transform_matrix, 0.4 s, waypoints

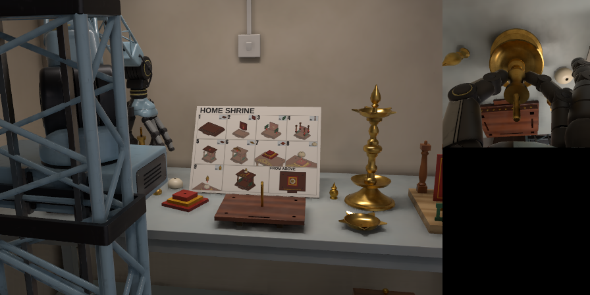R 781 225 121, 0 0 -100, -8 -100 0, 26, tips 0 -25 175, 30 99 175, 0 24 177, -30 99 175. Camera -702 -481 521, 93 26 -25, 26 -96 -2
matrix: 0.996 -0.084 0.003 0.781 -0.084 -0.996 0.000 0.225 0.003 -0.001 -1.000 0.121; gripper: 0.026; thumb: 0.000 -0.025 0.175; index: 0.030 0.099 0.175; middle: 0.000 0.024 0.177; ring: -0.030 0.099 0.175

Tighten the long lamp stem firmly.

matrix: 0.850 -0.527 0.002 0.781 -0.527 -0.850 -0.003 0.225 0.003 0.002 -1.000 0.119; gripper: 0.011; thumb: 0.000 0.002 0.162; middle: 0.000 -0.018 0.156
